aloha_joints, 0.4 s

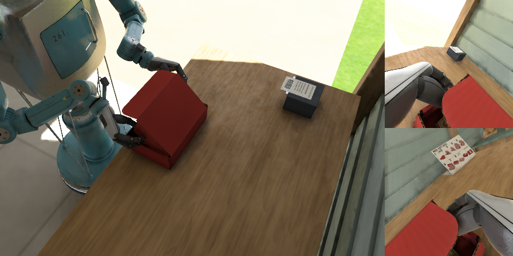R joints 4 19 -38 125 -39 -73 140, 472 -146 902, 81 43 -41, 38 -90 -20, 10, tips 16 42 123, 21 66 125, 4 69 124. L joints 20 22 -55 118 -33 -77 148, 489 75 902, 73 -54 -41, -51 -84 19, 4, tips 16 -42 123, 22 -60 126, 4 -61 124. Torso joints 312. Base. Camera 854 -567 1689, -26 52 -81, 90 43 0
[0.352, 0.375, -0.953, 2.063, -0.573, -1.350, 2.582, 0.04, 0.016, -0.042, 0.123, 0.022, -0.060, 0.126, 0.004, -0.061, 0.124, 0.069, 0.326, -0.660, 2.177, -0.678, -1.270, 2.451, 0.10, 0.016, 0.042, 0.123, 0.021, 0.066, 0.125, 0.004, 0.069, 0.124, 0.312, 0.000, 0.000, 0.000]

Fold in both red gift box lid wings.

[0.354, 0.382, -0.952, 2.063, -0.559, -1.339, 2.581, 0.00, 0.017, -0.050, 0.121, 0.021, -0.048, 0.122, 0.004, -0.061, 0.124, 0.071, 0.327, -0.660, 2.175, -0.674, -1.267, 2.450, 0.45, 0.015, 0.021, 0.124, 0.021, 0.080, 0.124, 0.004, 0.081, 0.125, 0.312, 0.000, 0.000, 0.000]
